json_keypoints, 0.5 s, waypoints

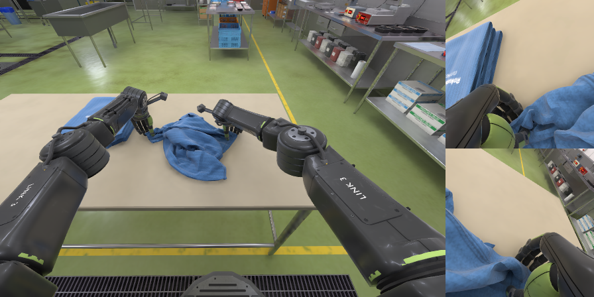R 693 -34 816, 1 0 -100, 91 -42 1, 40, tips 15 22 124, 21 75 125, 4 78 125, -13 74 122, -27 76 110. L 695 328 822, -17 -11 -98, -81 -55 21, 15, tips 16 -36 122, 21 -64 124, 4 -68 124, -12 -65 121, -28 -68 109. Base. Head 0 46. Camera 105 2 1334, 69 0 -72, 0 -100 0
{"right": {"points": [692.0, -33.2, 935.7, 665.8, -20.9, 815.4, 720.2, -46.2, 816.0], "thumb": [15.3, 21.6, 123.8], "index": [21.3, 75.4, 125.1], "middle": [3.9, 77.9, 125.1], "ring": [-12.6, 73.6, 121.9], "little": [-27.2, 75.6, 109.6]}, "left": {"points": [715.6, 341.2, 939.2, 680.7, 317.9, 825.4, 709.2, 337.5, 818.1], "thumb": [16.3, -35.6, 122.0], "index": [21.0, -64.5, 124.3], "middle": [4.1, -67.6, 124.2], "ring": [-12.2, -65.4, 121.5], "little": [-27.5, -67.7, 109.4]}, "base": [0.0, 0.0, 0.000], "head": [-0.001, 0.801]}

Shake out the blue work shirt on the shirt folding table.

{"right": {"points": [692.1, -33.4, 935.2, 679.8, -27.6, 815.1, 707.1, -40.2, 815.4], "thumb": [16.5, 42.2, 119.0], "index": [21.0, 61.3, 122.9], "middle": [3.9, 68.8, 123.9], "ring": [-12.6, 67.5, 121.9], "little": [-27.3, 69.6, 109.5]}, "left": {"points": [715.8, 341.2, 939.0, 680.2, 317.4, 825.4, 710.1, 338.0, 817.8], "thumb": [15.1, -32.2, 123.4], "index": [21.0, -63.3, 124.1], "middle": [4.1, -65.6, 124.8], "ring": [-12.2, -61.9, 121.5], "little": [-27.7, -63.4, 109.4]}, "base": [0.1, -0.1, 0.000]}
